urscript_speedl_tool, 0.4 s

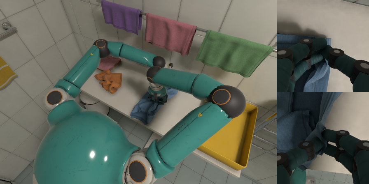R 94 710 481, 15 98 10, 96 -12 -26, 0, tips 0 -8 143, 12 7 145, -12 6 145. L 207 760 631, 49 87 7, 77 -40 -50, 0, tips 0 4 144, 12 -3 145, -12 -6 147. Base. Camera 1667, -2 79 61, 100 2 0

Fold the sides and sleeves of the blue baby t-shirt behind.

speedl(in_tool([-0.023, 0.068, -0.003, 0.08, -0.07, -0.12]), a=5) # right
rq_move(255) # right
set_thumb([0.000, 0.000, 0.000]) # right
set_index([0.000, 0.000, 0.000]) # right
set_middle([0.000, 0.000, 0.000]) # right
speedl(in_tool([-0.005, 0.029, 0.005, 0.18, 0.02, 0.06]), a=5) # left
rq_move(255) # left
set_thumb([0.000, 0.000, 0.000]) # left
set_index([0.000, 0.000, 0.000]) # left
set_middle([0.000, 0.000, 0.000]) # left
set_base([0.000, 0.000, 0.000])
